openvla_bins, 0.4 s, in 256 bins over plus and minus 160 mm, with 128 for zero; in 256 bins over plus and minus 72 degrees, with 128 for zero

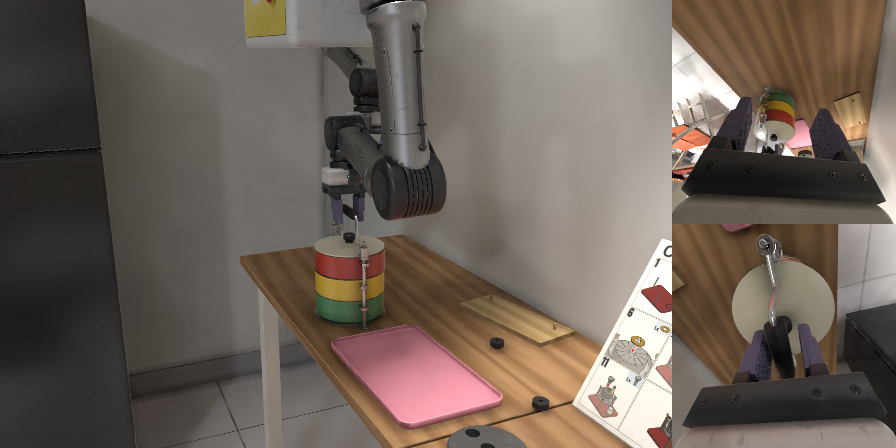R 26 -18 1311, 4 98 20, -95 10 -30, 34. L 76 -174 1545, -2 99 14, 98 5 -21, 70. Base. Camera 562, -1 -96 -27

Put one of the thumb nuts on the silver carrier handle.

127 97 122 129 128 129 92 104 123 145 128 116 125 189 128 128 128
